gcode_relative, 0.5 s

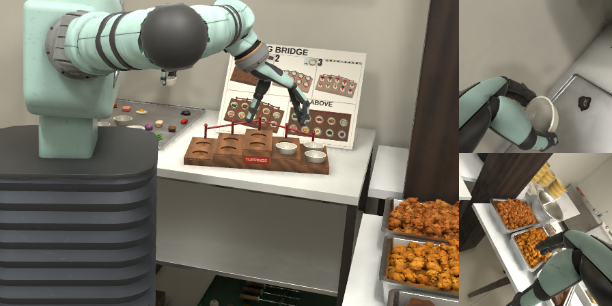R 389 -209 284, 0 0 -100, 100 0 0, 81, tips 13 -10 103, 18 89 104, 3 89 105. L 185 745 125, 0 1 -100, -40 -91 0, 46, tips 13 -10 104, 18 -69 105, 3 -68 105. Base. Camera 188 -1416 641, 9 94 -33, 100 -8 4

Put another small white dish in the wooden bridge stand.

T2 G91 G1 X52.8 Y-75.7 Z14.6 A0.1 B0.4 C-4.5 S30.6
T2 M100 (thumb) 0.8 -1.2 0.0
